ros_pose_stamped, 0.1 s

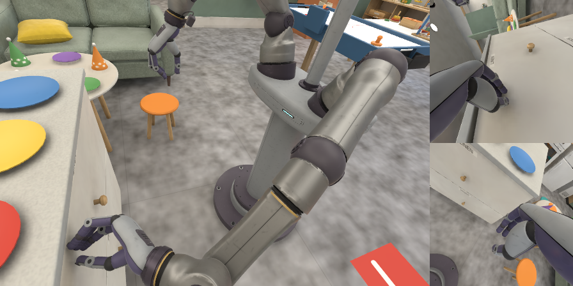R 467 -198 840, -27 5 -96, 95 -16 -27, 30, tips 16 28 137, 25 75 138, 5 75 138, -14 76 134. L 796 256 723, 91 -24 -34, 16 96 -24, 8, tips 17 -39 137, 24 -64 138, 6 -64 138, -13 -63 133. Camera 686 489 1186, -40 -61 -68, -88 45 11
right_pose: {position: {x: 0.4671, y: -0.1984, z: 0.8397}, orientation: {x: -0.758, y: -0.638, z: 0.090, w: 0.106}}
right_gripper: {position: 0.0299}
right_thumb: {thumb_x: 0.0165, thumb_y: 0.0284, thumb_z: 0.1370}
right_index: {index_x: 0.0246, index_y: 0.0748, index_z: 0.1382}
right_middle: {middle_x: 0.0055, middle_y: 0.0747, middle_z: 0.1384}
right_ring: {ring_x: -0.0140, ring_y: 0.0756, ring_z: 0.1340}
left_pose: {position: {x: 0.7960, y: 0.2557, z: 0.7230}, orientation: {x: -0.003, y: 0.819, z: -0.146, w: 0.555}}
left_gripper: {position: 0.0084}
left_thumb: {thumb_x: 0.0167, thumb_y: -0.0390, thumb_z: 0.1368}
left_index: {index_x: 0.0235, index_y: -0.0637, index_z: 0.1379}
left_middle: {middle_x: 0.0055, middle_y: -0.0640, middle_z: 0.1377}
left_ring: {ring_x: -0.0129, ring_y: -0.0634, ring_z: 0.1333}

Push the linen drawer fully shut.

right_pose: {position: {x: 0.4673, y: -0.1985, z: 0.8395}, orientation: {x: -0.758, y: -0.638, z: 0.090, w: 0.106}}
right_gripper: {position: 0.0298}
right_thumb: {thumb_x: 0.0166, thumb_y: 0.0282, thumb_z: 0.1370}
right_index: {index_x: 0.0246, index_y: 0.0741, index_z: 0.1382}
right_ring: {ring_x: -0.0142, ring_y: 0.0756, ring_z: 0.1339}
left_pose: {position: {x: 0.7965, y: 0.2552, z: 0.7220}, orientation: {x: -0.004, y: 0.821, z: -0.146, w: 0.552}}
left_thumb: {thumb_x: 0.0167, thumb_y: -0.0388, thumb_z: 0.1368}
left_index: {index_x: 0.0235, index_y: -0.0642, index_z: 0.1379}
left_middle: {middle_x: 0.0055, middle_y: -0.0646, middle_z: 0.1378}
left_ring: {ring_x: -0.0129, ring_y: -0.0664, ring_z: 0.1353}
